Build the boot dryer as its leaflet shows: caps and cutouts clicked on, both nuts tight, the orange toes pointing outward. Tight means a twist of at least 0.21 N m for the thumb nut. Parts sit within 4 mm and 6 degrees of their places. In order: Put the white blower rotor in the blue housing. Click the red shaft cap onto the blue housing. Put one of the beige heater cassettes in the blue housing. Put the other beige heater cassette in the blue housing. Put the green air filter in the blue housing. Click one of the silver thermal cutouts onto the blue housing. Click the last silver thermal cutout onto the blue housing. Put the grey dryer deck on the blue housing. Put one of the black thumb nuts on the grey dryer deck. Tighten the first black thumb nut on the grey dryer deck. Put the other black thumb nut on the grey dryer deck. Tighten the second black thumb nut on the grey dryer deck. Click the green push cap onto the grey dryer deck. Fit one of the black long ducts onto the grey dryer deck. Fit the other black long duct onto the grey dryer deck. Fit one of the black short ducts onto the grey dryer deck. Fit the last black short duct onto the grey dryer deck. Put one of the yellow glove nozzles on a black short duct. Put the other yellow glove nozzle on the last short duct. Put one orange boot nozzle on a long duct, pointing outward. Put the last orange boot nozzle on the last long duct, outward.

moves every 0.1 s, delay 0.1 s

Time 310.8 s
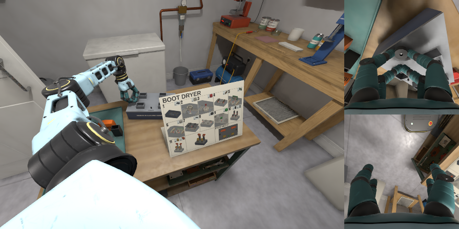C549 R604570244497600500425498567112t519434631i519566631m481566631r481434631e594506169 L442625389522596484563499578021t519517630i519481631m481496629r481506628e418564323 E542548

L495499497500526501500
L496499497500525501500
L496499498500519501500
hold
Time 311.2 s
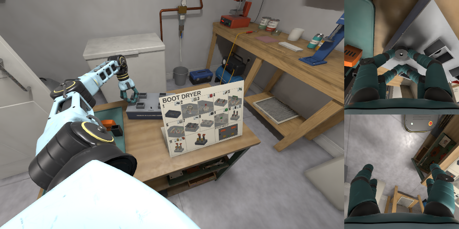C549 R604570244497600500425498567112t519434631i519566631m481566631r481434631e594506169 L441625388516596478582499557021t519518630i519481631m481496629r481506628e421567324 E542548

hold
L498499499501502500500
hold
hold
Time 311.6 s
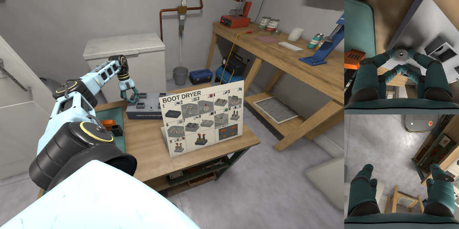C549 R604570244497600500425498567112t519434631i519566631m481566631r481434631e594506169 L441625388514596477586499552021t519518630i519481631m481496629r481506628e422567325 E542548

hold
Lt499479491i501536479m500528480r500472481
Lt499475487i500541473m500533474r500468475
Lt499474487i501542472m500533473r500467474
